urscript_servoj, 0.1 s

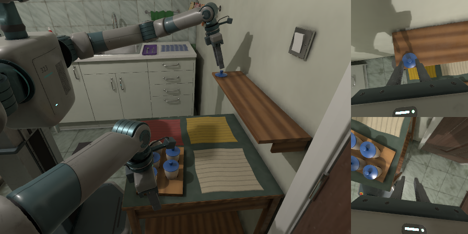R joints 83 71 -92 129 -104 79 -130, 483 -359 909, 14 2 -99, 17 -98 0, 32. L joints 94 28 -74 62 75 -92 32, 834 266 1112, 31 0 -95, 0 -100 0, 41. Torso joints 709. Base. Camera 525 -715 1437, 6 84 -54, 100 -8 -2
servoj([1.4466, 1.2339, -1.6038, 2.2510, -1.8098, 1.3863, -2.2772]) # right
rq_move(192) # right
servoj([1.6459, 0.4948, -1.2949, 1.0749, 1.3093, -1.6018, 0.5508]) # left
rq_move(174) # left
set_torso([0.709])
set_base([0.000, 0.000, 0.0000])

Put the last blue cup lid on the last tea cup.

servoj([1.6195, 0.4801, -1.3012, 1.0481, 1.2905, -1.5708, 0.5339]) # left
rq_move(180) # left
